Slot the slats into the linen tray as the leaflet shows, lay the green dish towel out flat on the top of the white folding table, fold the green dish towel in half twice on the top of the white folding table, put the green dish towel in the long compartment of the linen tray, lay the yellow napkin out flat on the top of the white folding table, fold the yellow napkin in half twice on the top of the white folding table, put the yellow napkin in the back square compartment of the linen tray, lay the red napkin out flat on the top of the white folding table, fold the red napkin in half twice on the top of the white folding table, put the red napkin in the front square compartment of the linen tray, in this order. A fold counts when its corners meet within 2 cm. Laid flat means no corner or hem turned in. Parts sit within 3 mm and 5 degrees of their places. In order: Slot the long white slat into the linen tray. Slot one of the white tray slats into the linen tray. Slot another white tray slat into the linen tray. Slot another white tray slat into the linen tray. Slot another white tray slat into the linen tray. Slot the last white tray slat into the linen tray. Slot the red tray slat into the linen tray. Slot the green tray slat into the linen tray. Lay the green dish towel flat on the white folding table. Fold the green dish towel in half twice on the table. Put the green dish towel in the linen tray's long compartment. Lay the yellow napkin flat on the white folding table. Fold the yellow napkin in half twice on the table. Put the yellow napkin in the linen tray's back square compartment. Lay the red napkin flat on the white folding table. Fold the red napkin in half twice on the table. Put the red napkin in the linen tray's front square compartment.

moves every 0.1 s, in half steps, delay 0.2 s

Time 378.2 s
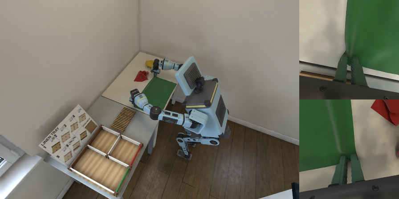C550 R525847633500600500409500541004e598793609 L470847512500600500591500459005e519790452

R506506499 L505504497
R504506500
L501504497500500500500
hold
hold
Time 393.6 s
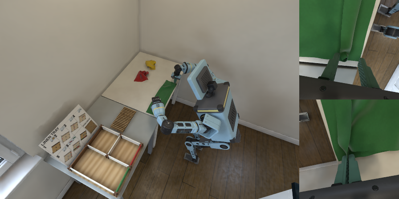C550 R584843606500600500409500541002e660793619 L530843485516599493590483459040e542783414

hold
hold
L495504496505500513496
L492506493509500523489e505490469
L490504494507500517500
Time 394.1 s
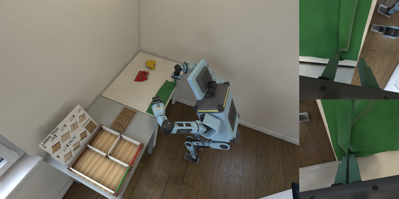C550 R584843606500600500409500541002e660793619 L530843484512599495590487459036e542783412

L491502496503500505492
L490502499
L493504500500500500492
L497502502
L497500502500500500495
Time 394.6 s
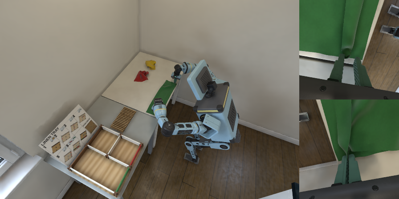C550 R584843606500600500409500541002e660794619 L528844483505600498591495459013e543782409

hold
L498500501500500500495
L498500501
L497500502
hold
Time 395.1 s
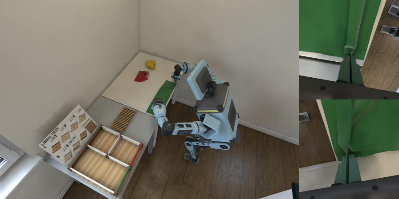C550 R584843606500600500409500541002e660794619 L527844484505600498591495459001e543782410

hold
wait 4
R503490501503500510500 L502492499506500510500
R507482500507500517500 L502482496510500522500
R512478500509500520500 L505474497512500525500
R511480498510500522500 L506476499513500527500
